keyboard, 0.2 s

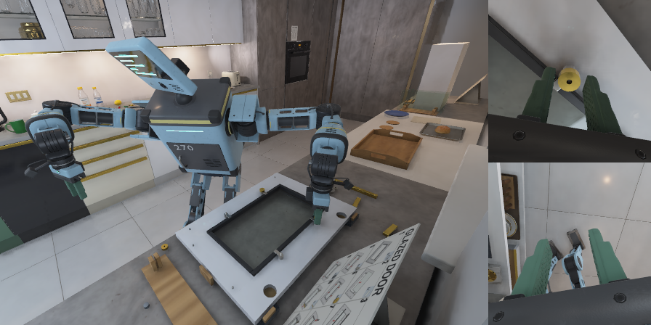R -626 445 648, 0 100 0, -89 0 45, 40. L 228 540 582, 0 100 0, -24 0 -97, 31. Base. Camera 610, -2 47 88, 100 5 0

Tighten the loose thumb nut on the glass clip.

L> q23
